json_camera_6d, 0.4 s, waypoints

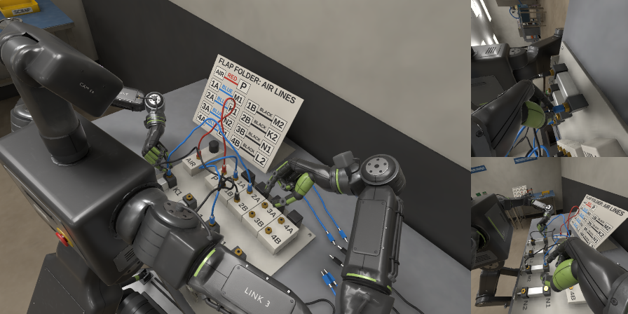R 84 84 660, -70 64 31, -34 -68 65, 13, tips 15 27 124, 15 67 126, 7 43 74, -10 40 66, -22 39 59. L -226 34 992, 61 79 9, 61 -54 58, 0, tips 12 -39 124, 16 -56 125, 7 -45 63, -10 -43 56, -22 -41 50. Base. Camera 826, 6 -70 -71
{"right": {"position": [0.084, 0.084, 0.660], "rotation": [-0.624, -0.348, -0.699, -0.341, -0.684, 0.645], "gripper": 0.013, "thumb": [0.015, 0.027, 0.124], "index": [0.015, 0.067, 0.126], "middle": [0.007, 0.043, 0.074], "ring": [-0.010, 0.040, 0.066], "little": [-0.022, 0.039, 0.059]}, "left": {"position": [-0.226, 0.034, 0.992], "rotation": [-0.507, 0.297, 0.809, 0.611, -0.539, 0.580], "gripper": 0.000, "thumb": [0.012, -0.039, 0.124], "index": [0.016, -0.056, 0.125], "middle": [0.007, -0.045, 0.063], "ring": [-0.010, -0.043, 0.056], "little": [-0.022, -0.041, 0.050]}, "base": [0.000, 0.000, 0.000]}

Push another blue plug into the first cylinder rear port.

{"right": {"position": [0.085, 0.083, 0.661], "rotation": [-0.624, -0.349, -0.699, -0.341, -0.683, 0.645], "gripper": 0.013, "thumb": [0.015, 0.027, 0.124], "index": [0.015, 0.067, 0.126], "middle": [0.007, 0.043, 0.074], "ring": [-0.010, 0.040, 0.067], "little": [-0.021, 0.039, 0.059]}, "left": {"position": [-0.226, 0.030, 0.990], "rotation": [-0.514, 0.286, 0.808, 0.609, -0.541, 0.579], "gripper": 0.000, "thumb": [0.018, -0.065, 0.112], "index": [0.021, -0.031, 0.113], "middle": [0.007, -0.045, 0.063], "ring": [-0.011, -0.043, 0.056], "little": [-0.021, -0.041, 0.051]}, "base": [0.000, 0.000, 0.000]}
